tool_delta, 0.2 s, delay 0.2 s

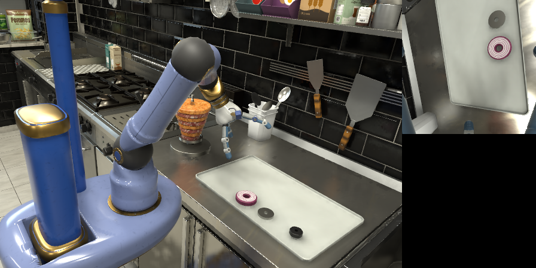R 172 464 989, 56 83 -7, -82 56 10, 142, tips 0 -98 136, 85 49 136, -85 49 136. Base. Camera 673, 2 41 91, 100 -6 0

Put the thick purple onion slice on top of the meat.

R553489567511501502500t500500500i499500500m501501500 B500500500
